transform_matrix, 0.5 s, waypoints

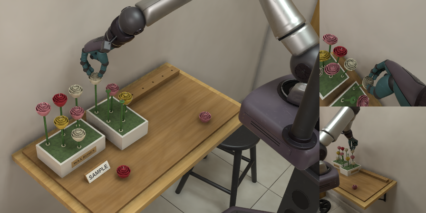R 516 425 1017, 0 0 -100, 87 50 0, 20, tips 15 29 124, 24 65 125, 6 65 125, -10 40 66, -22 39 59. Base. Camera -476 985 1848, 58 -49 -65, -59 -80 7
matrix: -0.497 0.868 0.003 0.516 0.868 0.497 0.000 0.425 -0.001 0.003 -1.000 1.017; gripper: 0.020; thumb: 0.015 0.029 0.124; index: 0.024 0.065 0.125; middle: 0.006 0.065 0.125; ring: -0.010 0.040 0.066; little: -0.022 0.039 0.059
base: 0.000 0.000 0.000

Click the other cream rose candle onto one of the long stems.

matrix: -0.489 0.872 -0.003 0.515 0.872 0.489 -0.001 0.423 0.000 -0.003 -1.000 1.003; gripper: 0.008; thumb: 0.015 0.037 0.123; index: 0.024 0.063 0.125; middle: 0.006 0.062 0.124; ring: -0.010 0.040 0.063; little: -0.021 0.040 0.057
base: -0.001 -0.001 0.000
